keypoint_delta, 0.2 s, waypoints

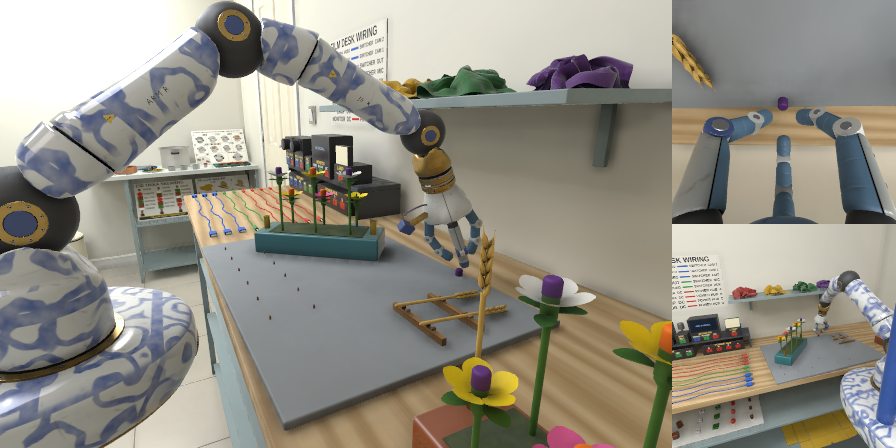R 232 268 701, 36 92 15, 7 -18 98, 32, tips 0 -24 147, 21 12 146, -21 12 146. Base. Camera 323, -1 28 96, 100 3 0

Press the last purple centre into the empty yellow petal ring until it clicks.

R510513504486503497486507488i500500500m500500500 B500500500
